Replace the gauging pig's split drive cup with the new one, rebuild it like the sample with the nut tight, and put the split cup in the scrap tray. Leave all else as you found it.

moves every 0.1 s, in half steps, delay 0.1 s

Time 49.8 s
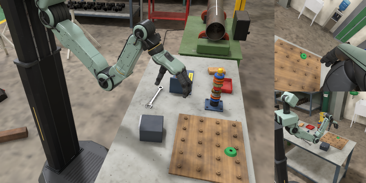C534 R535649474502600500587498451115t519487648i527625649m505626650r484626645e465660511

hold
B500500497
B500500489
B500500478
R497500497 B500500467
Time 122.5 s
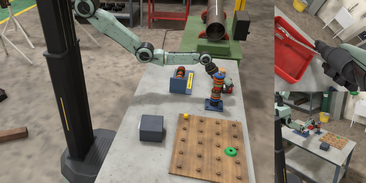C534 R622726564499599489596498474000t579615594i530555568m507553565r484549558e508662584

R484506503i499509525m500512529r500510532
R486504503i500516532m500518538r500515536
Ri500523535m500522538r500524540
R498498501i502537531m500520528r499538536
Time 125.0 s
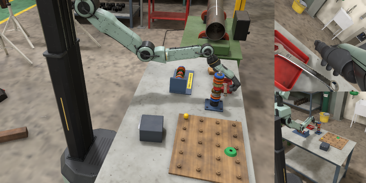C534 R623714565499599489597498474000t581612597i530598628m506602633r483595627e510660585

Rt474406550i500526518m501514513r503461471
Rt431400535m502520512r504463460
Rt441434515i500507501r503479467
Rt461465498i500501500m501508503
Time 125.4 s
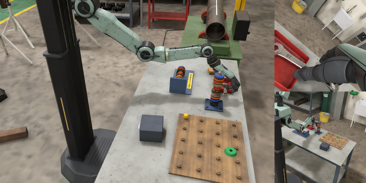C534 R623714565499599489597498474080t561522649i531625649m507617647r485556599e510660585

Rt485488497m500502501r500498493
hold
hold
Ri500499500
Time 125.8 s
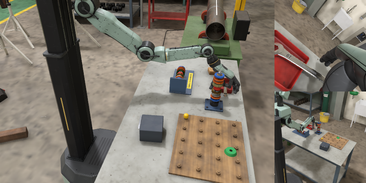C534 R623714565499599489597498474115t521488648i531626649m508626650r486548580e510660585

R500488500t500501500i500498501m500499500
R499466498501500502500
R498444494503500503500t500505501i500495501m500497500
R497430491506500504500m500495500
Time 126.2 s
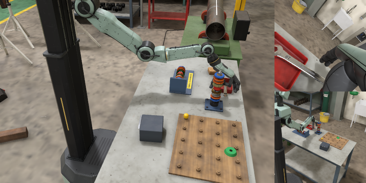C534 R623711565498599489596499474115t520488648i531624649m508625650r486548580e511660584

R496426489507500508500t499507501i500495500m500495500
R495430487507500508500t499507501i500496500m500495500
R495432487507500508500t500505500i500494500m500493500
R495432487507500508500t500504500m500495500
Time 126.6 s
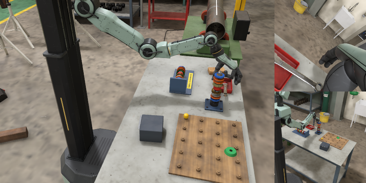C534 R622695563494600494596504474104t519496649i530617650m508619650r486548580e514654582

R496430489509500507500t500506500i500494500m500494500
R495432487509502507500t500508500i500493500m500492500
R495432485508502510500t500510500i500490500m500490500
R491432482508500510500t500510500i500490500m500489500
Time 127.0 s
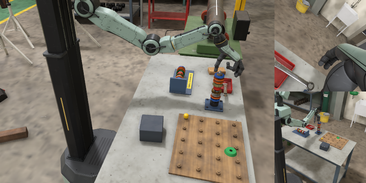C534 R621680560489599500596511474089t520503649i530610650m508611650r486548580e519646578

R486436471507500508500t500510500i500490500m500489500
R476444456506500506500t500503500i500499500m500498500
R469460441506500504500t501515499i500493500m500493499r500501497
R465482432t500499500i500498500m500498500r500501500
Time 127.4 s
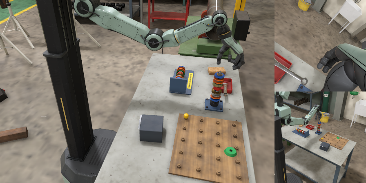C534 R617666554483598505595518475066t520514649i530599650m508599650r486548580e522637572

R469506441t500501500i500497500m500497500r500500501
R478526463
R492528484
R499516496
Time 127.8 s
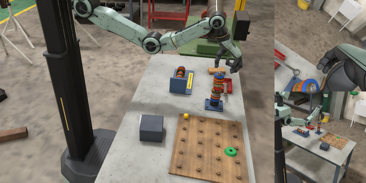C534 R610667541482598507595519475061t520516649i530596650m508596650r486549580e519640565

hold
hold
R500508500
R501520502
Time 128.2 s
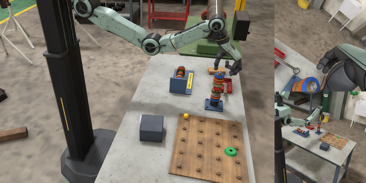C534 R610668541482598507595519475061t520516649i530596650m508596650r486548580e519641565

R501526504
R504524499
R505514485
R512504474
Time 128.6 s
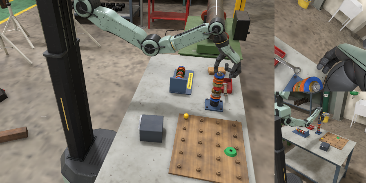C534 R611673541482598507595519475061t520516649i530596650m508596650r486548580e518642565

R519500476
R524498485
R527498497
R527500505t501505499
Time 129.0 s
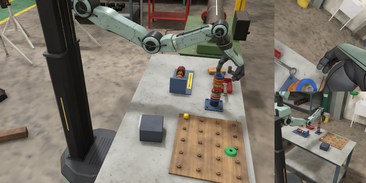C534 R614673536482598507595520475065t518513649i530596650m508596650r486548580e520636563

R522500514t503506499
R516500522t505505500
R509500526t507503500
R500500530t509500501
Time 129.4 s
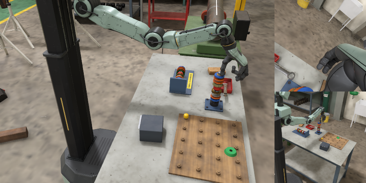C534 R619673538482598507595519475056t514521647i530596650m508596650r486548580e523631564

R489502529t509496501
R482502521t506493501
R475502509t503491501
R473502497t500491501
